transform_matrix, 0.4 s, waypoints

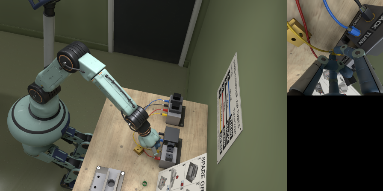R 552 -214 52, 43 -5 -90, 90 -9 43, 18, tips 0 28 100, 11 -1 142, -11 -1 142. Camera 454 -812 1137, 1 65 -76, 99 10 10
matrix: 0.097 0.898 0.430 0.552 0.995 -0.085 -0.046 -0.214 -0.004 0.432 -0.902 0.052; gripper: 0.018; thumb: 0.000 0.028 0.100; index: 0.011 -0.001 0.142; middle: -0.011 -0.001 0.142

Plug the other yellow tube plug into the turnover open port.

matrix: 0.106 0.897 0.429 0.567 0.994 -0.093 -0.050 -0.216 -0.004 0.432 -0.902 0.052; gripper: 0.003; index: -0.007 -0.002 0.133; middle: 0.006 -0.001 0.133
